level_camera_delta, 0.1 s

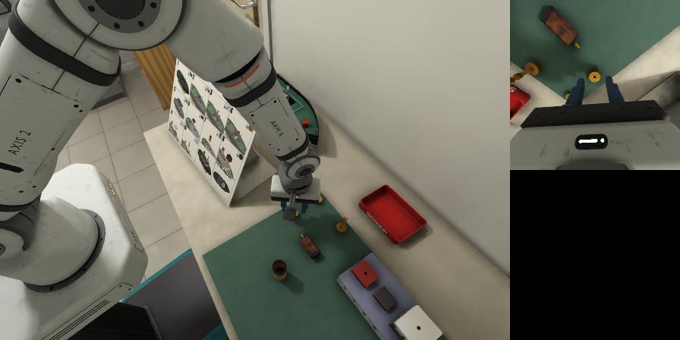R 42 621 300, 0 100 0, -99 0 14, 40. Base. Camera 675, -8 82 57, 99 10 0

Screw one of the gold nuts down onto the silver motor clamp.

R500518500 B500500500
